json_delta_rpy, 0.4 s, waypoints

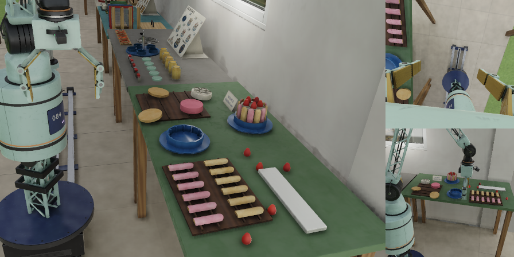R 425 -382 269, 0 0 -100, -87 -49 0, 176. Base. Camera 1003 -1291 743, -17 86 -47, 97 23 7

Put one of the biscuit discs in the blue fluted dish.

{"arm": {"position": {"x": 0.1, "y": 0.0, "z": -106.3}}}
